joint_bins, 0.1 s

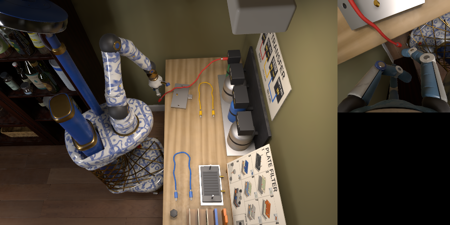R joints -65 24 -34 139 35 17 172, 342 173 826, 13 2 -99, -98 -15 -13, 41, tips 0 28 102, 25 14 146, -25 14 146. Torso joints 500. Base. Camera 88 -752 2154, 15 48 -86, 90 -42 -7

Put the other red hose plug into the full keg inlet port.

128 129 128 128 129 128 127 73 128 128 128 128 128 128 128 128 128 128 128 128 128
